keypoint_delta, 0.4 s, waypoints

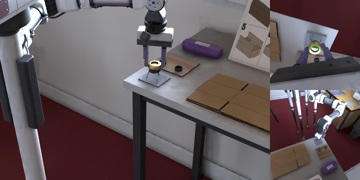R 61 722 1299, 0 100 0, -98 0 19, 44. Base. Camera 785, 0 54 84, 100 1 0

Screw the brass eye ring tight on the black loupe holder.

R500500500463500464537500536 B500500500
